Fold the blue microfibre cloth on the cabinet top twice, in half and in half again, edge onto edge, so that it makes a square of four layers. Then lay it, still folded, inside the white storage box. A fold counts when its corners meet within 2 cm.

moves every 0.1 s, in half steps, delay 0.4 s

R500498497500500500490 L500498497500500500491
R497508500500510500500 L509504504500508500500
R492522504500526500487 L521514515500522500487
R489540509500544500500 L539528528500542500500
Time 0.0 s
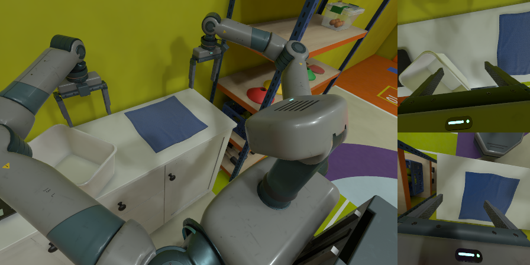C544 R523631471500600500422500438128e603576445 L414641403500600500579500562128e407593321

R483552513500558500487 L550538539500556500486
R482560514500564500500 L560544546500566500500
R481562513500568500487 L563546549500572500486
R481562513502568501500e474518508 L565546550502574501500
R481564513502568501487 L564546552503574500487
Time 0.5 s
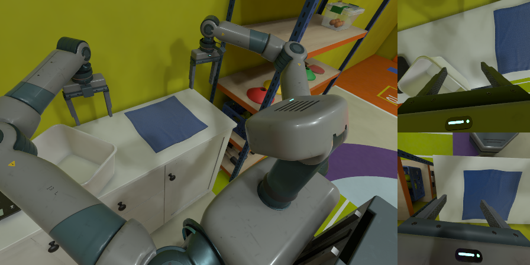C544 R522635472500600500413500451093e602577445 L418644406500600499586500550093e408594323

R479562515502568501500 L565548550503572500500e539522556
R479562515502568501487 L565548550501572498486
R479560515500570500500 L562546548500572500500
R482554511500570500488 L557542544500572500489
R484548508500570500500 L550538539502570501500
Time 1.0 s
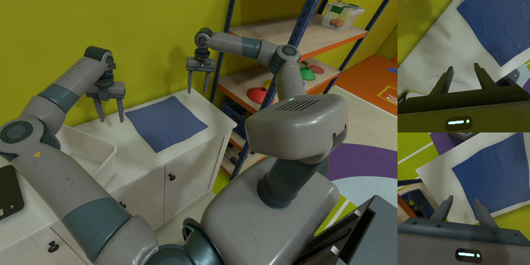C544 R518648475500600500400500496066e599581447 L431654417500600500600500502065e414599333

R487542508502568501500e475512504 L546534536503568500500
R483548510502562501500 L549542538503562500500
R481566513502556501500 L554554542502552501500
R479574515500548500500 L554560542502544501500
R482572514500544500500 L547556537500538500500
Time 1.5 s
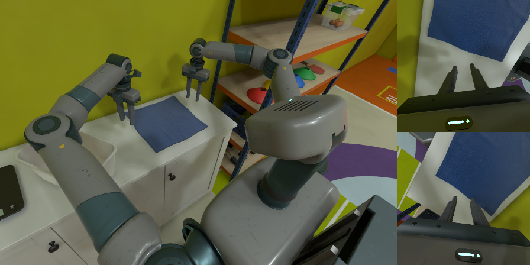C544 R514660478500600499410501544041e594586448 L442663427500600499588500453040e422604344

R487548508500534500500 L532540524500530500500
R492524501 L517520510
hold
hold
hold
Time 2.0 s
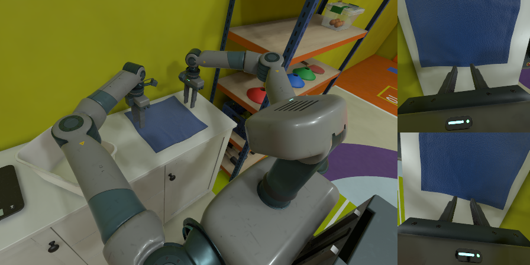C544 R510674481500600499432501574041e589591449 L452674435500600499567500426040e430610352

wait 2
L500498497
R501496496 L499496494
R499494494
L499496494
hold
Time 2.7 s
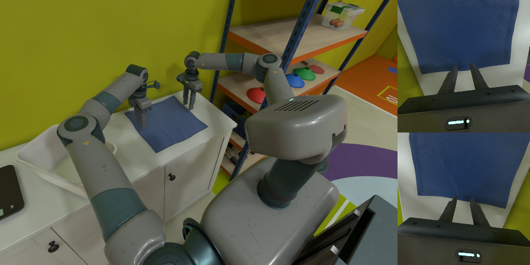C544 R510676482500600500437500578041e587592449 L454676436500600500563500422040e432612354

hold
hold
R497512498 L497512498
R491526499502500501500 L492526497501500498500
R490536500 L492536497e500522500
R491536499 L492536497e500516500
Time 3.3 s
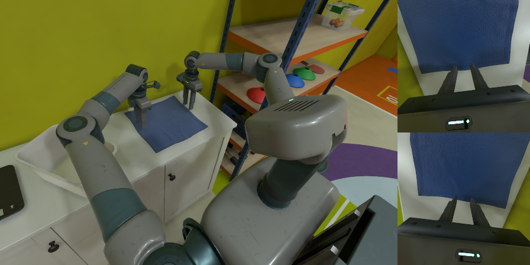C544 R509675481500600500437500578041e587592449 L454675436500600500563500422040e432612354

R495532496 L497532498e503514502
R498528496 L500530497e505516504
R500518497 L500520497e506518505
hold
hold
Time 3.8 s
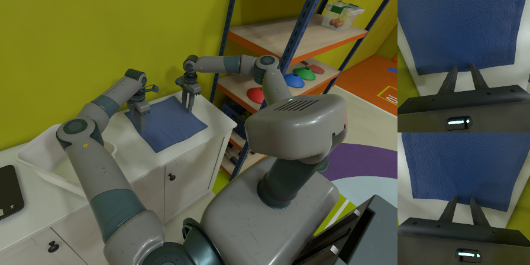C544 R508681482500600500437500578041e586594450 L452681436501600500563500422040e432614353

hold
hold
hold
hold
R500504497501500498490 L500504497502500501490
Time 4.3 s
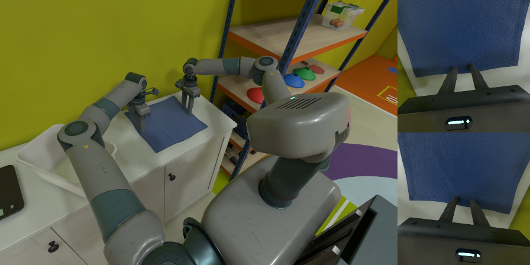C544 R508684481499600500437499578041e585596450 L452684436501600500563500422040e432616353

hold
R500502497500500500490 L500504497500500500490
L500504497500498500490
R501504498500498500490 L500504497500498500490
R501504498500500500490 L500504497500500500490
R501504498500500500494 L500504497500500500492
R501504498500500500494 L500506497500502500494
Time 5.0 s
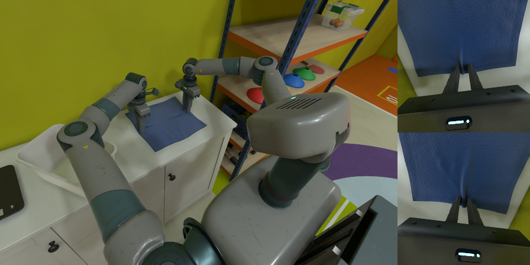C544 R508684481500600501437499578021e585596450 L453684436500600501563500422025e431616353

L500504497
hold
hold
hold
R499488502 L497490500500498500490
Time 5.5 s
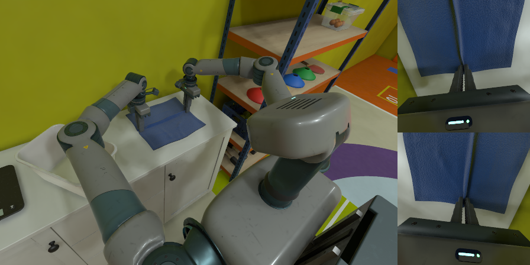C544 R508684481499600500437499577008e585596450 L453684436500600501563500423006e431616353

R498470503 L496470502
R492440507 L492442507
R491414509 L490414507
R489394509501500498500 L489396509
R490388510 L489390509
R489388512 L487388511
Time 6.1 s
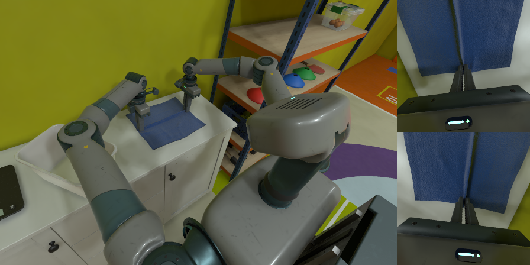C544 R508683482499600500437500577008e585596450 L452683437500600501563500423005e432616353

R488388513 L487390511497500500500
R488390513 L487390511
R489396512 L487396511
R491410509 L491410509
R492430504 L494432505
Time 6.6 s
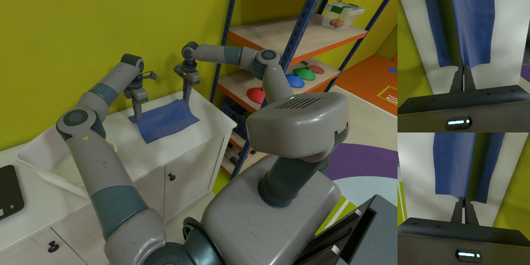C544 R505664484500600500437500577008e583587448 L450664439500600501563500423005e434605355

R496456502 L496458502
hold
hold
hold
hold
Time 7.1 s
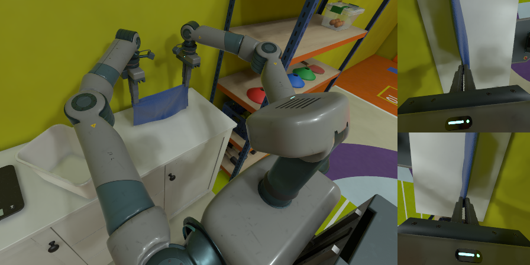C544 R503644487500600500437500577008e578580446 L448644442500600500563499423005e441594359

hold
hold
hold
hold
hold
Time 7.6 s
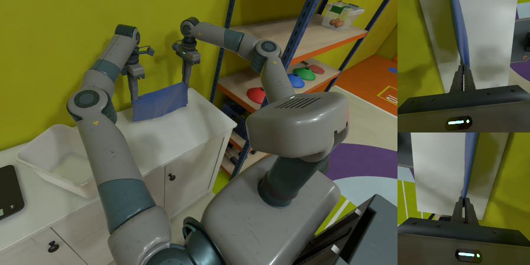C544 R503642487500600500437500577008e578579445 L448642442500600500563500423005e442593359

hold
hold
hold
hold
hold
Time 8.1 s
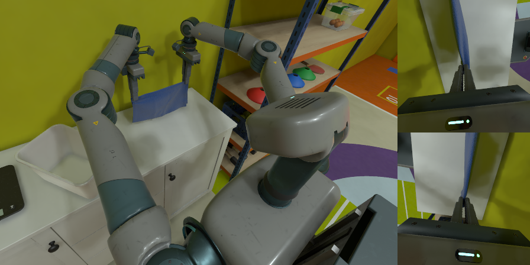C544 R503642487500600500437500577008e578579445 L448642442500600500563500423004e442593359

hold
hold
hold
hold
hold
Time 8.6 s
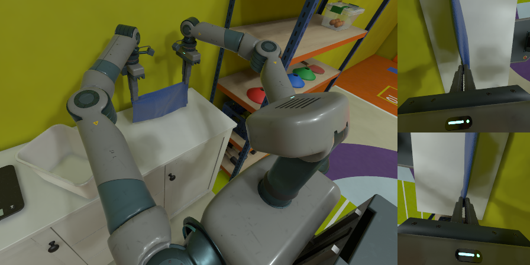C544 R503642487500600500437500577008e578579445 L448642442500600500563500423004e442593359

R509510487 L509510484e492504494
R519522474e520504503 L518524471
R532540459 L529540457
R539550450 L539550447
R545558441 L544560440
R546564440 L548564438
R548564438 L548566438
R548564438 L547564435
R548562438 L547564435e469540478
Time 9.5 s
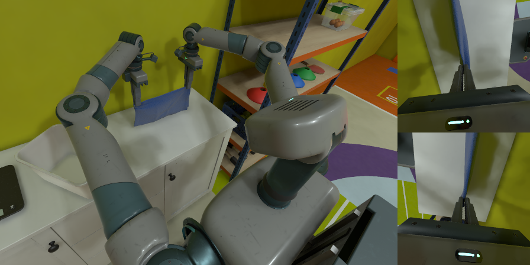C544 R507647483500600501437499577008e585579446 L452647437499600500563501423004e436596355

R548564438e549524504 L549564437
R548564438e546520501 L548566438
R548564438 L548564438
R546560440 L545562439
R546554440 L546556440
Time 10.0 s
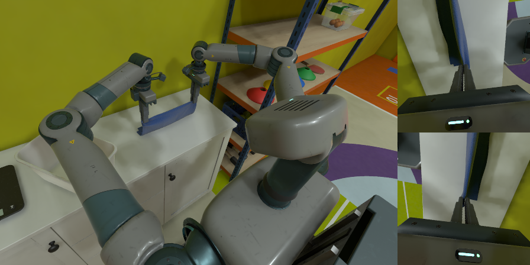C544 R516661471500600501437499577008e598584447 L461661426500600500563501423004e426605348

R545544441498502499500 L545546441
R547536443 L545536441
R542526446 L542526446
R537520453 L537520453
R525510466 L525512466
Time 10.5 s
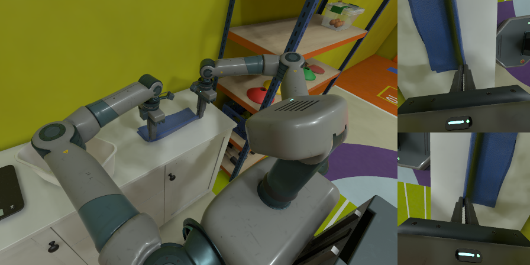C544 R526674459500600501437499577008e609588448 L471674414500600500563500423004e422612344

R514504481498500499522 L511506481500500500525
hold
R500498497500500500521 L501500496500498500527
R500498497500498500500 L500498497
R500496497 L501494498
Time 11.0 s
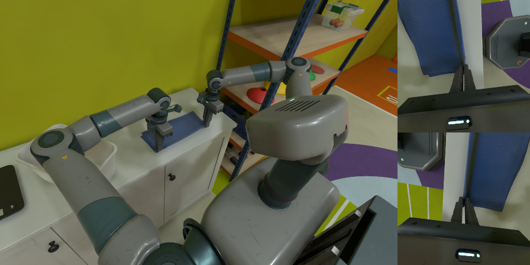C544 R534680449500600500437500578008e616591447 L479680404500600500563500423004e420617343

R500490497 L500478497
R500480497500500500500 L502458501
R500466497e498480496 L507438510500496500500
R501456496 L513428522500490500507
R508448493 L518442530500470500500
